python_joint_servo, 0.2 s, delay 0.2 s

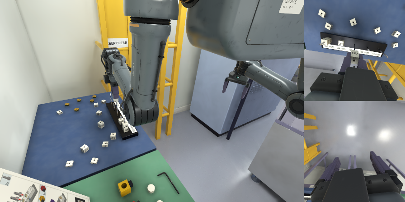R joints -20 8 5 125 32 -108 27, 300 -341 160, 0 0 -100, -87 -50 0, 94. L joints 0 2 10 108 6 -109 86, 418 330 166, 0 0 -100, 98 20 0, 23. Torso joints 631. Base. Camera -308 348 538, 83 -26 -50, -28 -96 3
right.servo_j([-0.343, 0.146, 0.089, 2.178, 0.560, -1.890, 0.475])
right.gripper.move(0.094)
left.servo_j([0.005, 0.037, 0.173, 1.891, 0.098, -1.902, 1.503])
left.gripper.move(0.023)
torso.move(0.631)
base.move(0.000, 0.000, 0.000)

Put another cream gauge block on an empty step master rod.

left.servo_j([0.005, 0.033, 0.171, 1.876, 0.101, -1.883, 1.504])
left.gripper.move(0.000)
